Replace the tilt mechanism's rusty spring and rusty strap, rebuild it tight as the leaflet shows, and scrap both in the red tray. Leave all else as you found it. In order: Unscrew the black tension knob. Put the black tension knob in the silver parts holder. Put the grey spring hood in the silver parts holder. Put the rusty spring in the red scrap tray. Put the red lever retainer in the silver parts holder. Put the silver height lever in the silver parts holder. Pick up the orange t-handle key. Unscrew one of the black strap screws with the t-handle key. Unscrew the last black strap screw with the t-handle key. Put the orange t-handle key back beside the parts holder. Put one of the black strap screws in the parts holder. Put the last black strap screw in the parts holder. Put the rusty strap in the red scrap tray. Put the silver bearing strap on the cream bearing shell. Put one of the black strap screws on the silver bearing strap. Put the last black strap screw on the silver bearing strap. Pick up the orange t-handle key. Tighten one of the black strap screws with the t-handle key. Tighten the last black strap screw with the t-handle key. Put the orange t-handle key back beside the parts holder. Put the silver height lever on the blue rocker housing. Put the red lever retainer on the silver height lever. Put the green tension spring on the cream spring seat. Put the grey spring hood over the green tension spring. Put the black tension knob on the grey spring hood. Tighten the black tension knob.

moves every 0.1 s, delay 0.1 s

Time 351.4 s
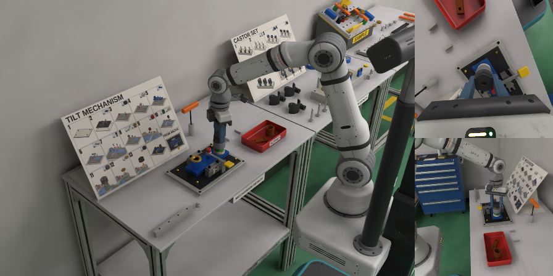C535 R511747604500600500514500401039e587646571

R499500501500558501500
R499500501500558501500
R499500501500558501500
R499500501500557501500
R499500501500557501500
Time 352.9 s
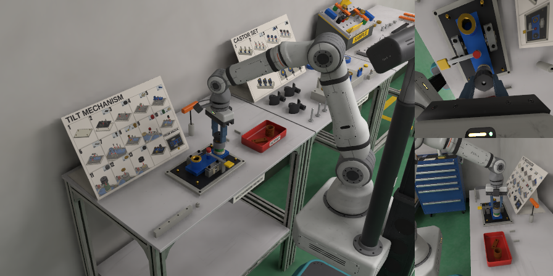C535 R510747604500600500447500585038e587646572

R500500501500516500500
R501500501500512500500
R501500501500508500500
R501500501500507500500
R501500501501507500500
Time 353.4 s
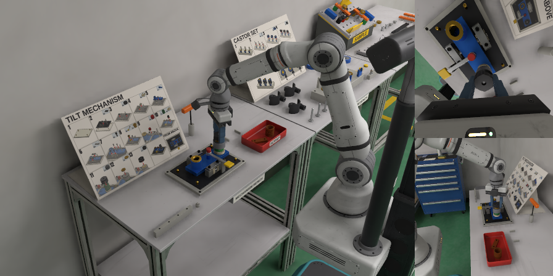C535 R510747604500600500466500594038e587646572

R501500501501506500500
R501500501500506500500
R501500501500506500500
R501500501500506500500
R501500501500507500500
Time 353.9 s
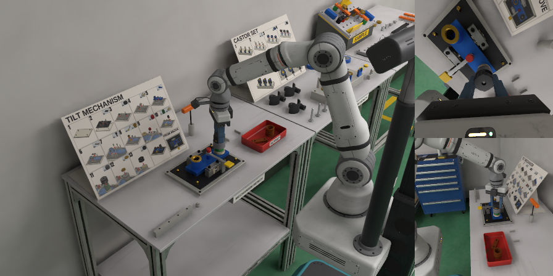C535 R510747604500600500476500597038e587646572

R501500501500507500500
R501500501500506500500
R501500501500506500500
R501500501500507500500
R501500501500507500500
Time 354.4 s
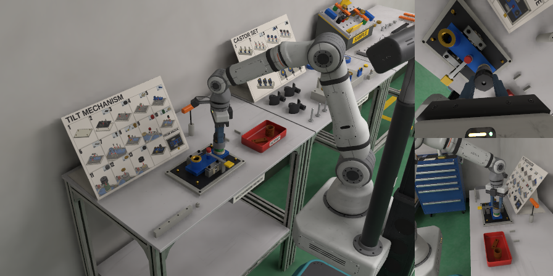C535 R510747604500600500485500599038e587646572

R501500501500507500500
R500500501500506500500
R500500501500506500500
R500500501500507500500
R500500501500507500500
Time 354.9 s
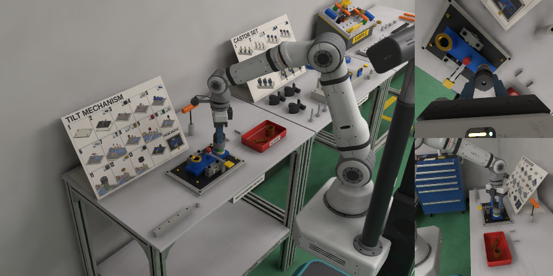C535 R510747604500600500495500600038e587646572

R500500501500507500500
R500500501500507500500
R500500501500507500500
R500500501500507500500
R500500501500507500500
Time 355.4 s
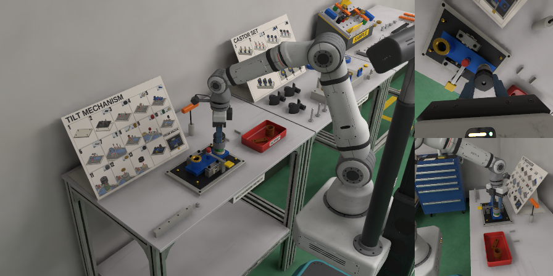C535 R510747604500600500505500600038e587646572

R500500500500500500500
hold
hold
hold
hold
R500500500500496500532
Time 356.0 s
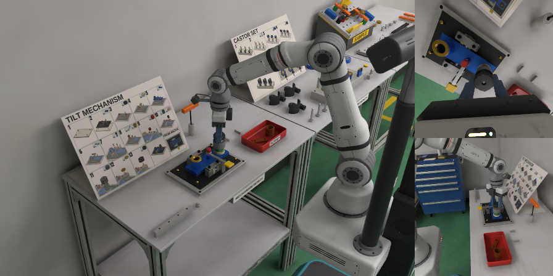C535 R510747604500600500507500600038e587646572

R500500500500495500500
R500500500500496500500
hold
hold
hold
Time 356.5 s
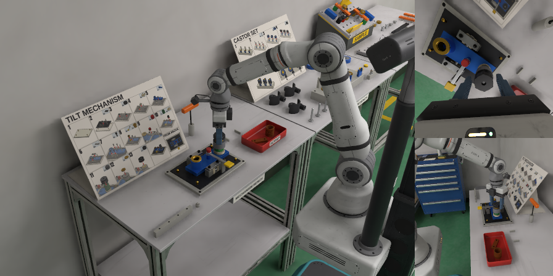C535 R510747604500600500502500600066e587646572

hold
hold
R500489500
R500476500500500500514
R501462500
